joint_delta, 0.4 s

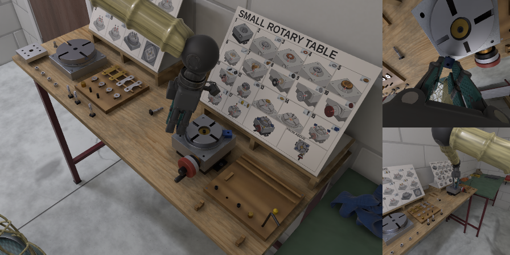R joints 113 -16 -62 100 -116 81 -23, 662 -482 982, -17 20 -97, -76 -65 0, 20. Torso joints 655. Base. Camera 181 -946 1650, 53 45 -71, 65 -76 0

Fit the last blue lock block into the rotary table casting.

R499501500500500499499480 B500500500
